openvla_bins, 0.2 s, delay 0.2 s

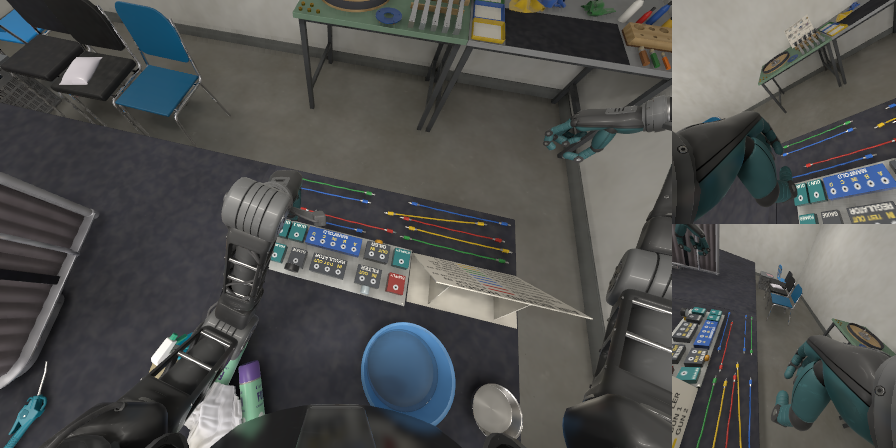R 547 -174 559, -13 48 87, -73 -64 25, 11, tips 17 28 107, 18 65 108, 6 43 75, -10 40 66. L -91 -46 529, 0 36 93, 0 93 -36, 11, tips 18 -28 106, 18 -65 107, 6 -43 75, -10 -41 66. Base. Head 0 69. Camera 895, 0 -36 -93

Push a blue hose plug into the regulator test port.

128 128 128 128 128 128 29 128 128 128 128 128 128 128 128 128 128 128 128 128 128 128 128 128 128 30 128 128 128 128 128 128 128 128 128 128 128 128 135 126 153 128 128
